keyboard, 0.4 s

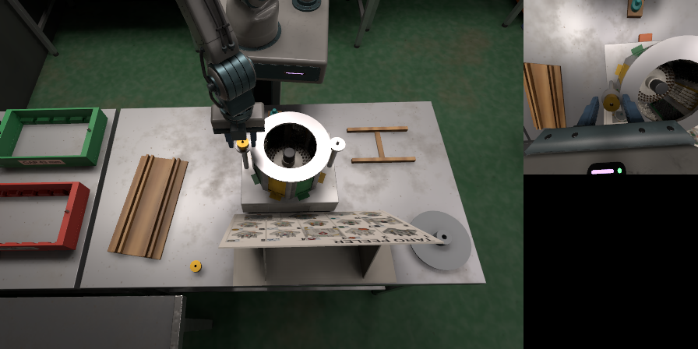R -65 645 396, 0 100 0, 100 0 3, 43. Base. Camera 848, -2 90 43, 100 3 0

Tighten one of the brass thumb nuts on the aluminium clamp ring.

> f1 w1 e22 x26
